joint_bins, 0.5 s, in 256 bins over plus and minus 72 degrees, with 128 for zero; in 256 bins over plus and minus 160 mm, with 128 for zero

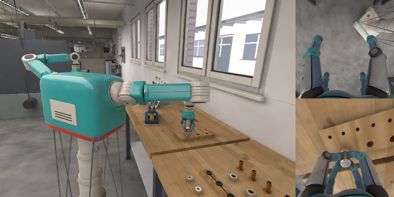R joints 44 93 -58 109 -89 73 -47, 373 -480 68, -1 0 -100, -26 -96 1, 18, tips 0 -13 122, 15 0 122, 0 18 122, -16 0 122. L joints 67 109 -45 129 -62 95 -48, 291 402 277, 0 0 -100, 0 -100 0, 126, tips 0 73 123, 73 0 123, 0 -73 123, -73 0 123. Torso joints 497. Base. Camera -608 -738 529, 84 47 -26, 49 -87 1

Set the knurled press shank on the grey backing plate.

145 115 134 129 130 149 166 6 128 131 125 125 129 121 128 124 121 131 129 122 128 128 128 128 128 128 128 255 128 128 128 128 128 128 128 128 128 128 128 128 128 128 128 128
